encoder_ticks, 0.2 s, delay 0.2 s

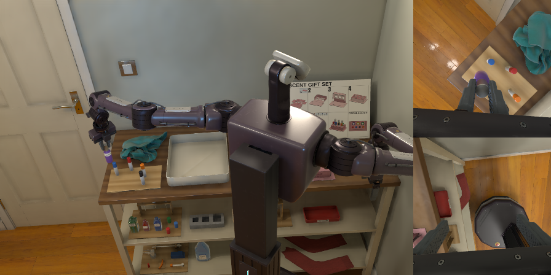R joints 78 67 -96 122 -78 -13 19, 359 -256 145, 0 0 -100, -81 -58 0, 110. L joints 79 131 -98 52 -69 15 -89, -81 811 236, 5 20 -98, 97 -26 0, 19. Torso joints 817. Base. Camera -945 -507 1440, 60 50 -63, 58 -81 -9
2936,2806,959,3442,1161,1900,2265,110,2951,3534,932,2644,1266,2223,1034,19,817,0,0,2048

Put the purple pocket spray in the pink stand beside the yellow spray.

2949,2810,967,3453,1144,1914,2275,110,2895,3643,1014,2954,1262,2173,1183,11,807,0,0,2048
